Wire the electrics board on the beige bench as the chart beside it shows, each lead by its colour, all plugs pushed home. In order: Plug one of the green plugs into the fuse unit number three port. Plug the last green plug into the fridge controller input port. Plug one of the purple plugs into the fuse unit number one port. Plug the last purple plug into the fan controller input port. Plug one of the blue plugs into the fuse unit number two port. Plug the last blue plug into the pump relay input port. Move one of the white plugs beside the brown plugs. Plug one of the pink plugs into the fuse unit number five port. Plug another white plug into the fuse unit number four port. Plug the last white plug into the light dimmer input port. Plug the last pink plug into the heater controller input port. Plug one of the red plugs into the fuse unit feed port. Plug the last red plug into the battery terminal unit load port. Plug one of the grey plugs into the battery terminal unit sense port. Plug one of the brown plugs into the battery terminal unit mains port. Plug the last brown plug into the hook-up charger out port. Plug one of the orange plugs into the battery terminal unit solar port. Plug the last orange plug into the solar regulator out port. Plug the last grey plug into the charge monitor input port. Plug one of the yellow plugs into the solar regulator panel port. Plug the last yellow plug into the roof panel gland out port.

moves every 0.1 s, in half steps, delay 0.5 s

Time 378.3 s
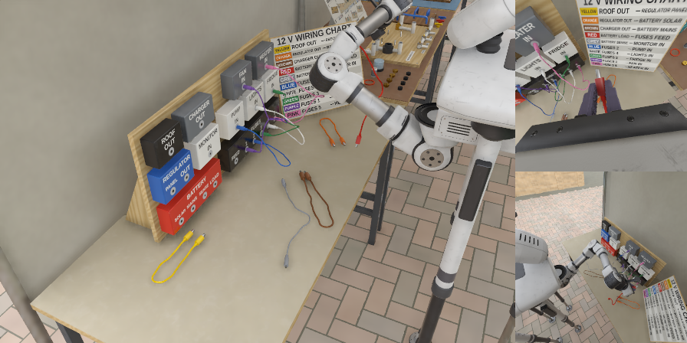C538 R573670640454574549573500569016e541653549

hold
hold
hold
hold
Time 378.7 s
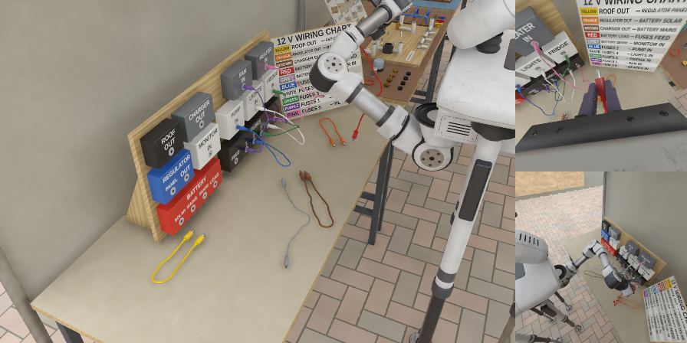C538 R573670640454574549573500569015e541653549

R500500500500502500500
hold
hold
hold
